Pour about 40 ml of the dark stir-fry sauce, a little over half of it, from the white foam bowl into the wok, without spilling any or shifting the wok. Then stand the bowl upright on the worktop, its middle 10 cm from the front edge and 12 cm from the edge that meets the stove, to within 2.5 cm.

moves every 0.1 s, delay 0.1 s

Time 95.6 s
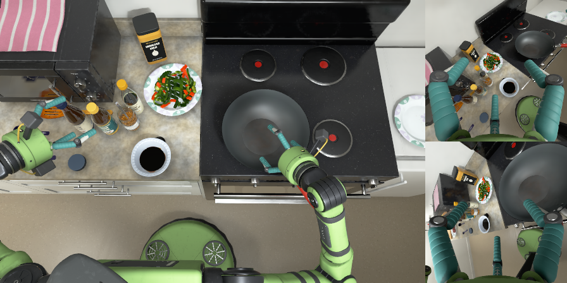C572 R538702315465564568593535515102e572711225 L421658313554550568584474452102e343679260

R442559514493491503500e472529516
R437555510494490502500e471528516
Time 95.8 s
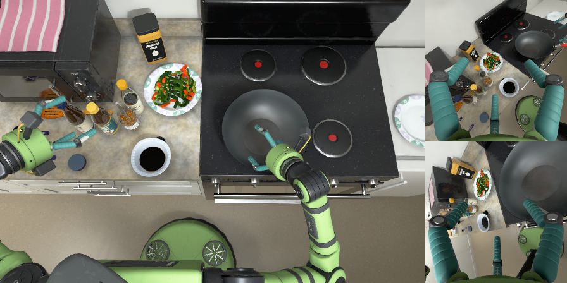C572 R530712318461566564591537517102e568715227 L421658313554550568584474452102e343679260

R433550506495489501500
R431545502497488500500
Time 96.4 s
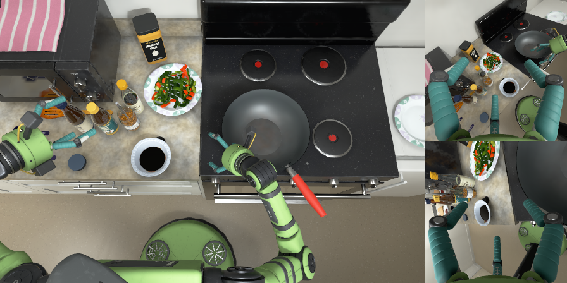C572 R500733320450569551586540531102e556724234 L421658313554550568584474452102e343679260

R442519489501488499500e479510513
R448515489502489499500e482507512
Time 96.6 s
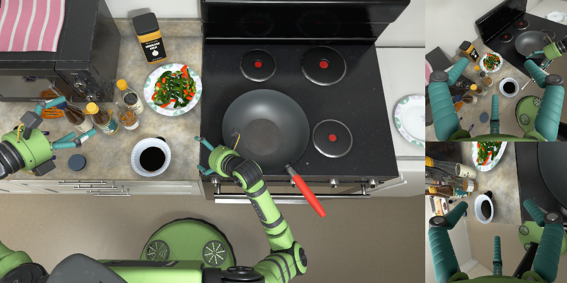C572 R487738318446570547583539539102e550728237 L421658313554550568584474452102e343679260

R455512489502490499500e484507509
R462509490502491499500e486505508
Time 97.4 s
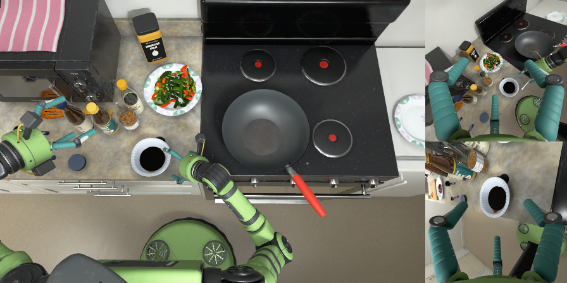C572 R467743313440569541577536552102e543730241 L421658313554550568584474452102e343679260

R500500500
hold
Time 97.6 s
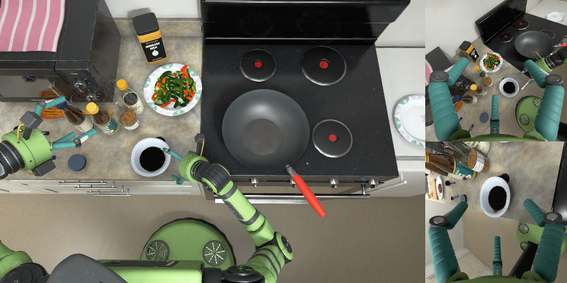C572 R467743312440570540577536552102e543730241 L421658313554550568584474452102e343679260

hold
R499504499500500500493
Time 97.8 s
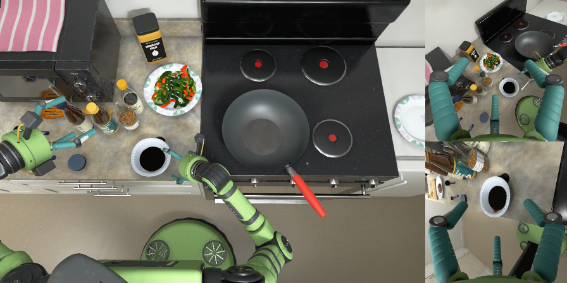C572 R467743312440570540577536552102e543730241 L421658313554550568584474452102e343679260

R497510498500500500482
R494520496
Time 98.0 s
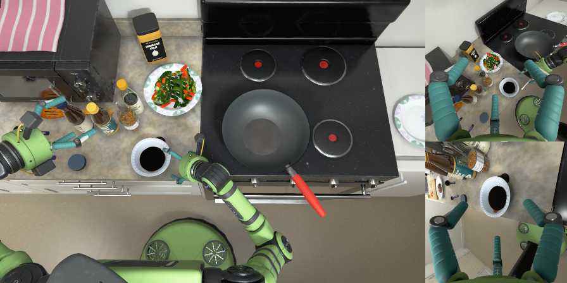C572 R467743312440570540577536552097e543730241 L421658313554550568584474452102e343679260

R491528494500500500488
R489535493
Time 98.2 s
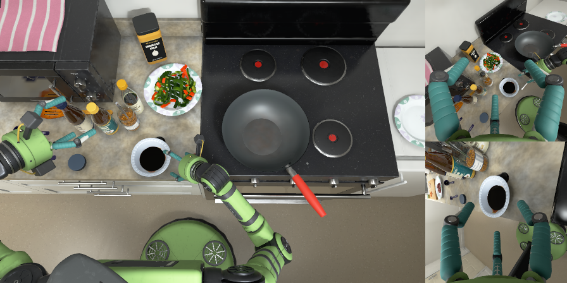C572 R466746312441570540577536552084e543731240 L421658313554550568584474452102e343679260

R488538492500500500486
R488539493
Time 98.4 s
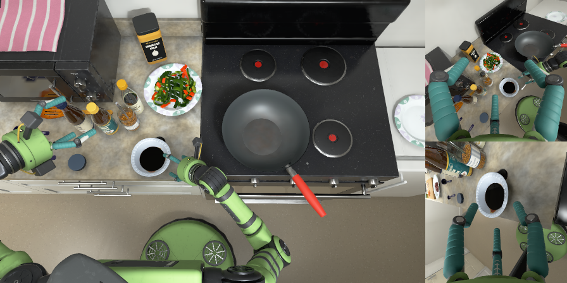C572 R464752311440570540577536552068e541732236 L421658313554550568584474452102e343679260

R488538493500500500491
R487534497
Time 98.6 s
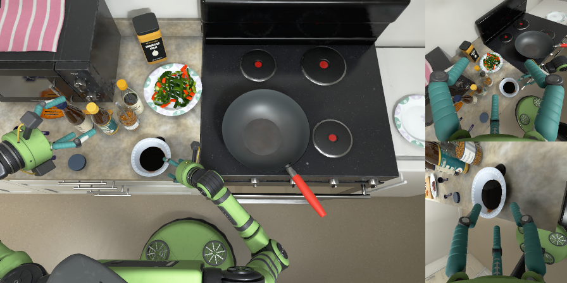C572 R462759310440570540577536552057e539733234 L421658313554550568584474452102e343679260

R486528500500500500496
R485522505
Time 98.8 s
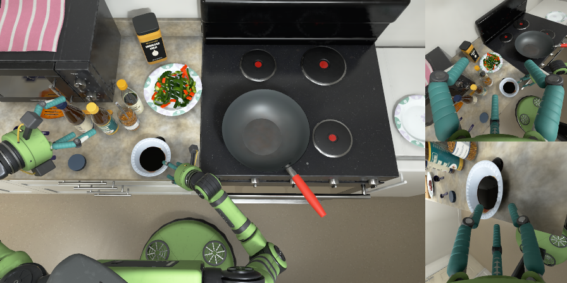C572 R460763309440570540577536552052e538734233 L421658313554550568584474452102e343679260

R485518508500500500497
R486514509
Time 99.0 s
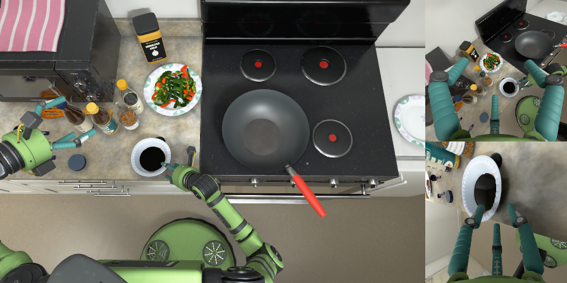C572 R458767309440570540577536552048e536735233 L421658313554550568584474452102e343679260

R488511509
R491507506
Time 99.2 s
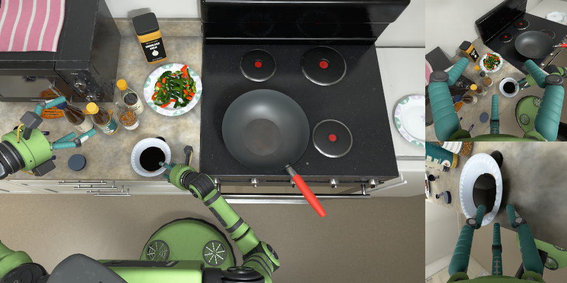C572 R455770311440570540577536552045e534735234 L421658313554550568584474452102e343679260

R494505504
hold
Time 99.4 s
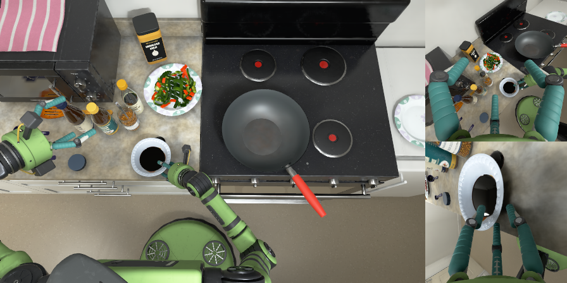C572 R453772312440570540577536552045e531736235 L421658313554550568584474452102e343679260

hold
hold
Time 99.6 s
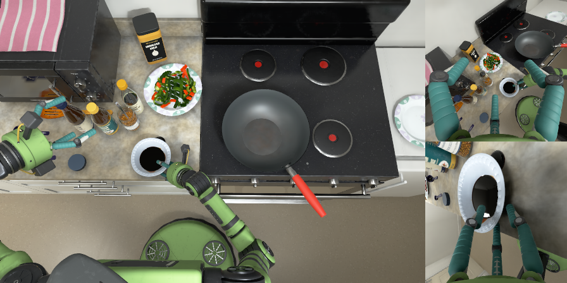C572 R453772313440570540577536552045e531736236 L421658313554550568584474452102e343679260

R500500500500500500483
hold
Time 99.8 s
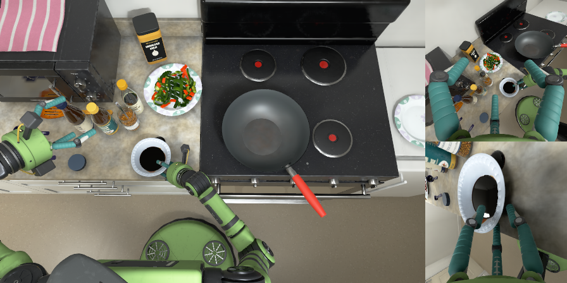C572 R453772313440570540577536552045e531736236 L421658313554550568584474452102e343679260

hold
hold
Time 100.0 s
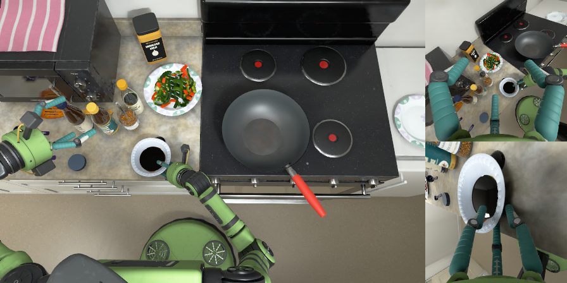C572 R453772313440570540577536552027e531736236 L421658313554550568584474452102e343679260

R500500500500500500490
hold
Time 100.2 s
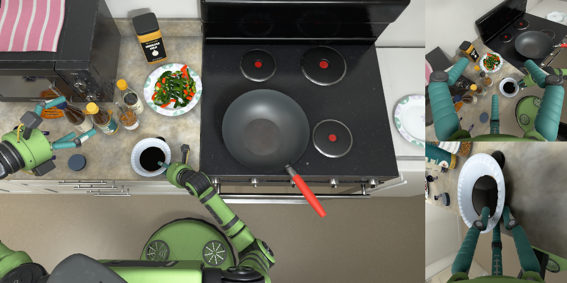C572 R453772313440570540577536552025e531736236 L421658313554550568584474452102e343679260

hold
hold
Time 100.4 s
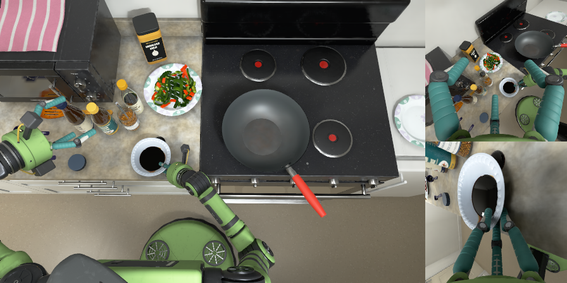C572 R453772313440570540577536552018e531736236 L421658313554550568584474452102e343679260

R500500500500500500491
hold
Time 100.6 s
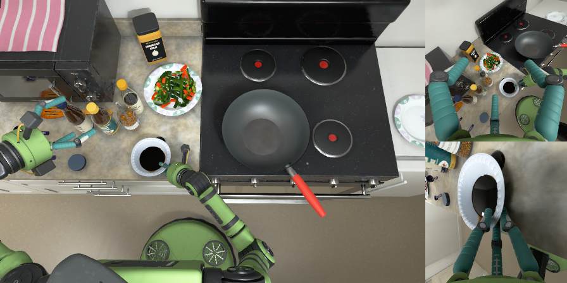C572 R453772313440570540577536552018e531736236 L421658313554550568584474452102e343679260

hold
hold
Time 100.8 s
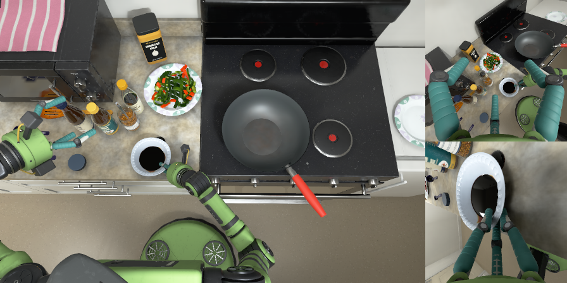C572 R453772313440570540577536552015e531736236 L421658313554550568584474452102e343679260

R500499500
R500498500
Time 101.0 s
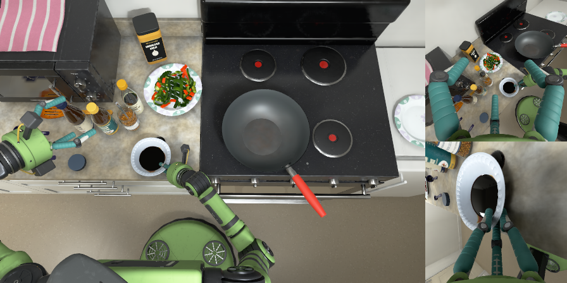C572 R453772313440570540577536552015e531736236 L421658313554550568584474452102e343679260

R500495500
R501491501
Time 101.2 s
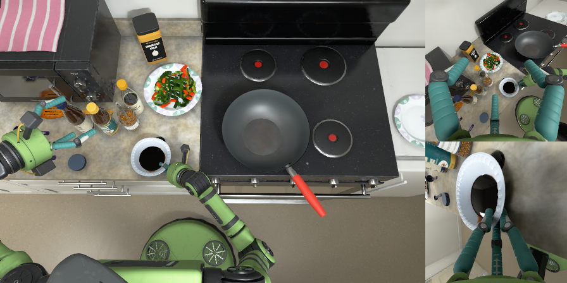C572 R453772312440570540577536552015e531736236 L421658313554550568584474452102e343679260

R502486501
R504480501
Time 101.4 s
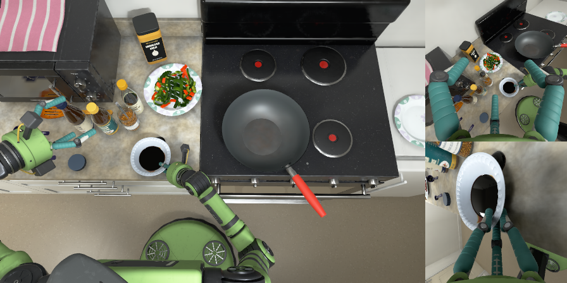C572 R453771313440570540577536552015e531736236 L421658313554550568584474452102e343679260

R505474501
R507470501
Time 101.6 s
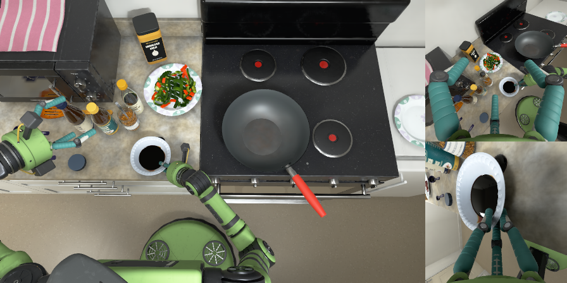C572 R453769313441570540577536552015e532735236 L421658313554550568584474452102e343679260

R508470502
R507476501
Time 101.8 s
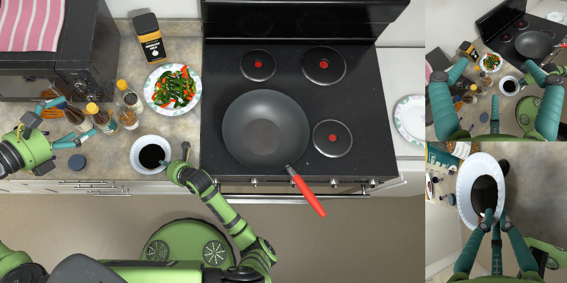C572 R454764313441570540577536552015e533735237 L421658313554550568584474452102e343679260

R505482501
hold
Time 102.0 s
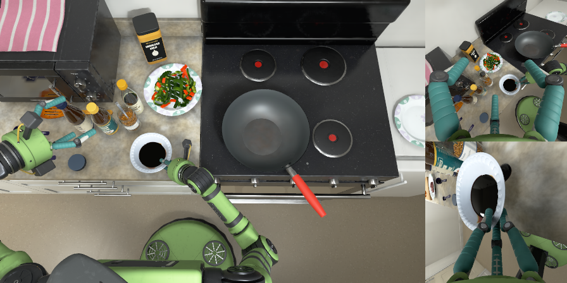C572 R456758313441570540577536552015e534734238 L421658313554550568584474452102e343679260

R501495501
hold
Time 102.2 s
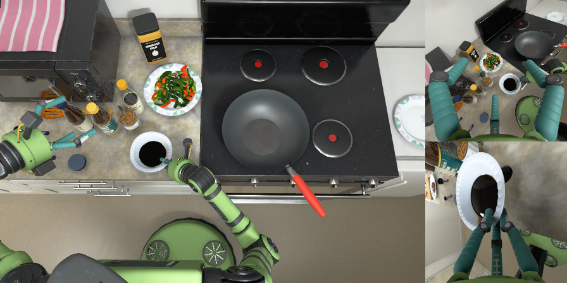C572 R456757313440570540577536552015e534734239 L421658313554550568584474452102e343679260

hold
hold
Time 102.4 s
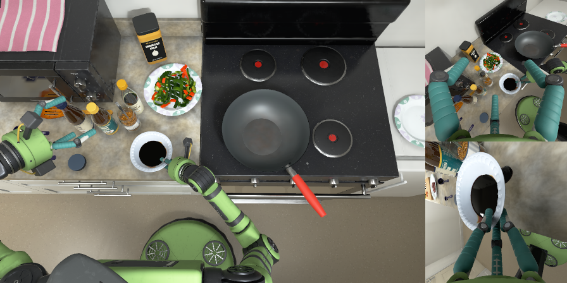C572 R456757313440570540577536552015e534734239 L421658313554550568584474452102e343679260

R505496500501502500500
R511491499501503500500
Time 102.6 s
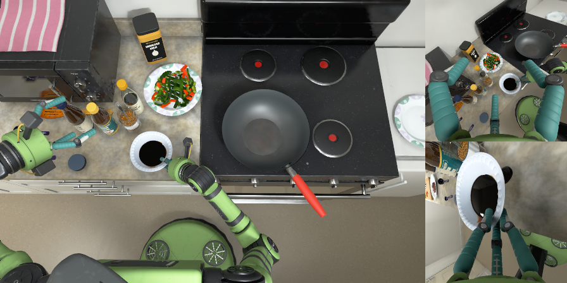C572 R456757313440570540577536552015e534734239 L421658313554550568584474452102e343679260

R522483499501506499500
R533476499500508499500
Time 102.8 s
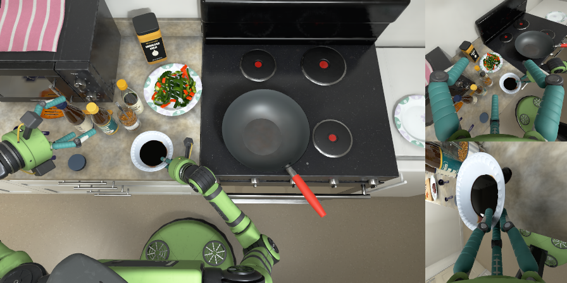C572 R458755313441570542578536551015e536734238 L421658313554550568584474452102e343679260

R545471500500510499500
R555469501500512499500
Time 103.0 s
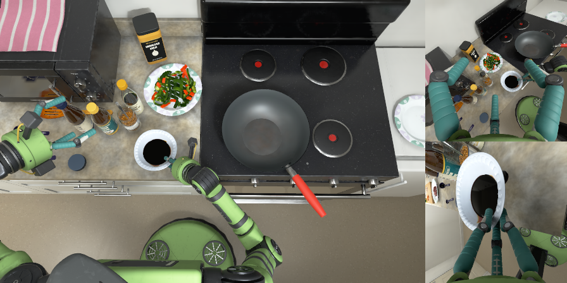C572 R462752313443570544580535548015e537733237 L421658313554550568584474452102e343679260

R561471502500513499500
R565474503500514499500
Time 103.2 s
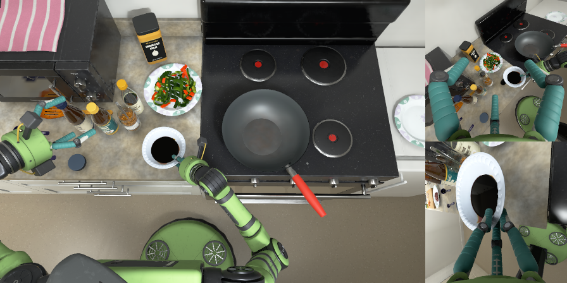C572 R470747313446570547583535543015e542732236 L421658313554550568584474452102e343679260

R568480504500514499500
R570485505500514500500
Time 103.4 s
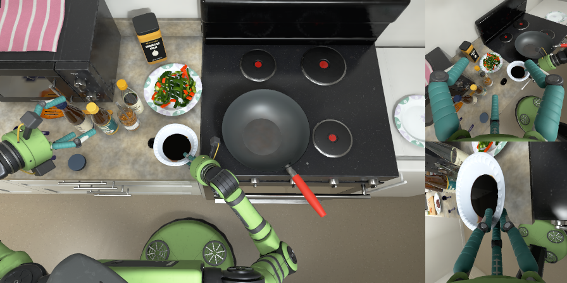C572 R480743314451571551587534537015e548730233 L421658313554550568584474452102e343679260

R571491505500515500500
R571495505500515500500
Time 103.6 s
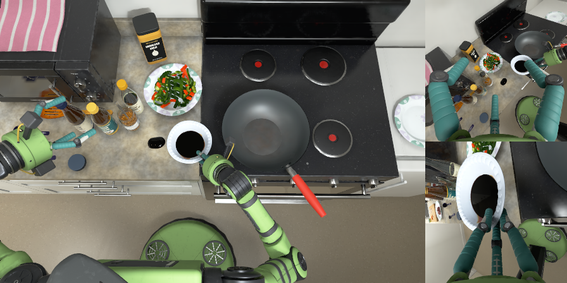C572 R492740315455571555589534530015e554727230 L421658313554550568584474452102e343679260

R571497505500515500500
R572499506500515500500
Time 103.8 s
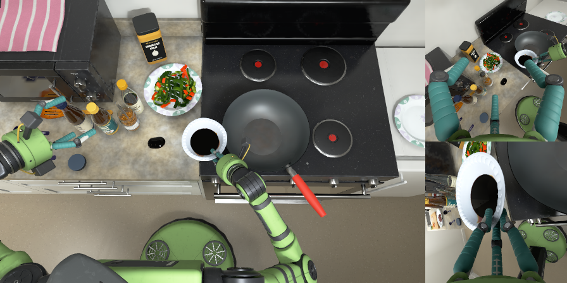C572 R506739316461571559592534520015e561722224 L421658313554550568584474452102e343679260

R572500506500515500500
R571502506499514499500
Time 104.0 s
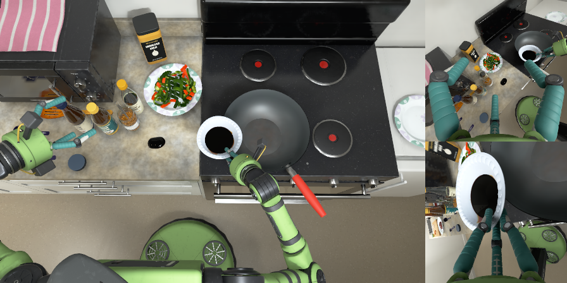C572 R515738317464571561593535514015e563720221 L421658313554550568584474452102e343679260

R568503504497512498500
R565505503494510497500
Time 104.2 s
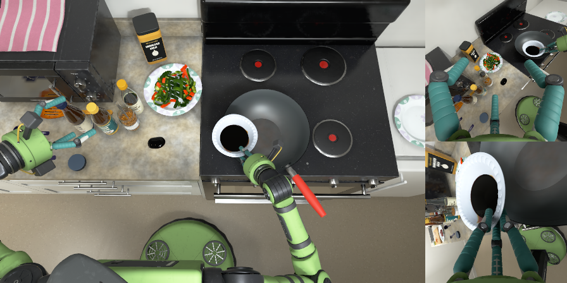C572 R527739318469571564594535507015e566718218 L421658313554550568584474452102e343679260

R560507500491507496500
R555509498488504495500
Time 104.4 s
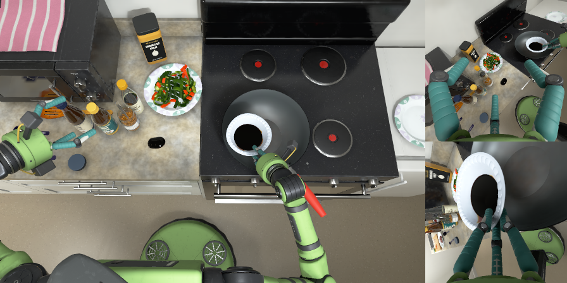C572 R537739318474573564594534500015e568715216 L421658313554550568584474452102e343679260

R547510498486501494500
R538510498485500494500
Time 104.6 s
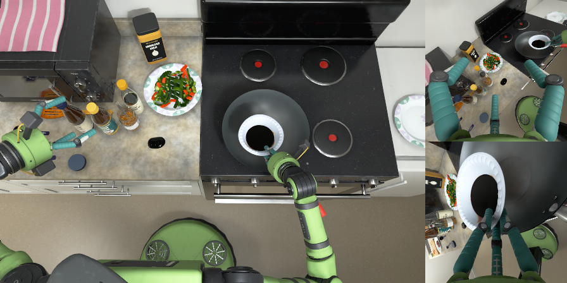C572 R547741318478577560595531495015e571712217 L421658313554550568584474452102e343679260

R525510500485500494500e511485524
R515510501485500494500
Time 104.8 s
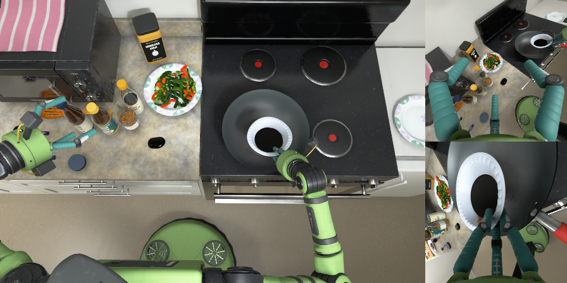C572 R555743318481584551596526493015e575706221 L421658313554550568584474452102e343679260

R506507503485500494500
R502505504485500494500
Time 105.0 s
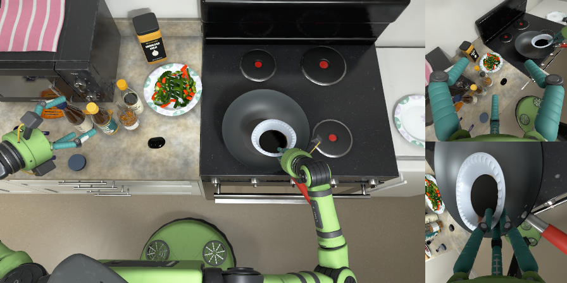C572 R557745318484589544597522490015e576705226 L421658313554550568584474452102e343679260

R499500505486500495500
R499497505487501495500
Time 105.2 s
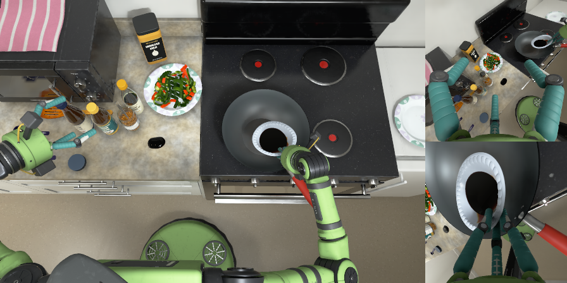C572 R558746319487593536598518489015e576704232 L421658313554550568584474452102e343679260

R498494505489500496500
R498493505490500496500
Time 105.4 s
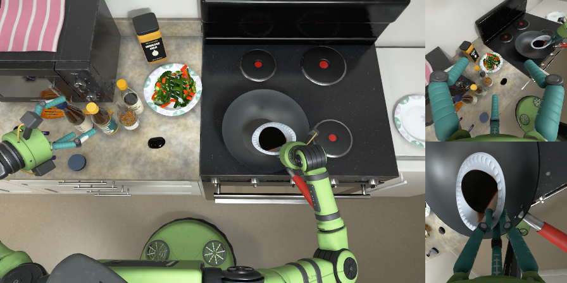C572 R557745320490595529598514487015e576703237 L421658313554550568584474452102e343679260

R498492505491500497500
R498490505492500497500
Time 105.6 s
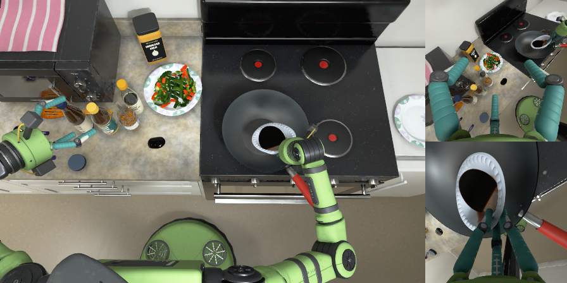C572 R557744320492597523598512486015e575703241 L421658313554550568584474452102e343679260

R498490505492500497500
R498490505492500497500
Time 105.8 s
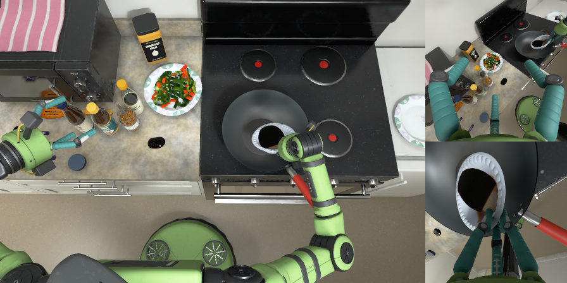C572 R557742321493598518599509486015e574702245 L421658313554550568584474452102e343679260

R498491505492500497500
R498491505492500497500e494493523
